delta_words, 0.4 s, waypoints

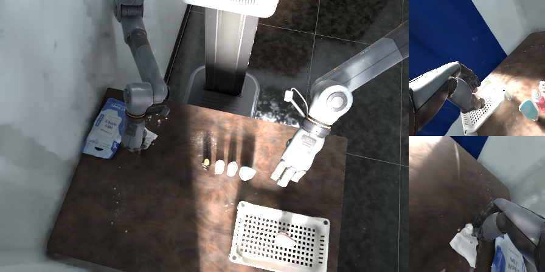R -224 1001 326, 0 100 7, -37 7 -93, 0, tips 14 38 124, 24 50 125, 6 48 125, -13 48 121. L 197 768 180, -12 96 -24, 45 26 85, 30, tips 17 -23 123, 26 -70 124, 6 -70 125, -13 -40 66. Camera 1019, 0 94 34, 100 0 0

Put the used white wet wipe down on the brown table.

R left 2 up 1 near 8 tipaway 0t503507498i500497499m500498499r500500500 L right 0 open 1t500500500i500500500m500500500r500500500
